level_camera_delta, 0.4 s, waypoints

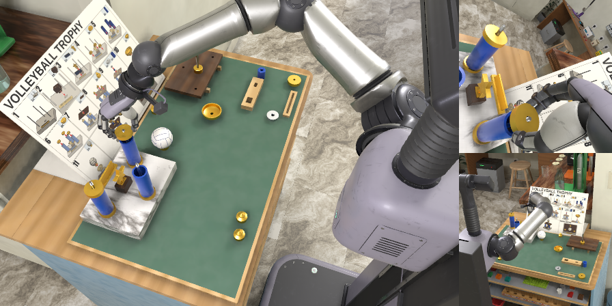R -247 694 536, 0 100 0, -96 0 -28, 32, tips 13 15 104, 20 60 105, 6 60 105, -9 36 47. Base. Camera 866, 0 83 56, 100 1 0

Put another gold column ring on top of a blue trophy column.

R500509500500500500485t501515497i500492498m499492497r500500500 B500500500
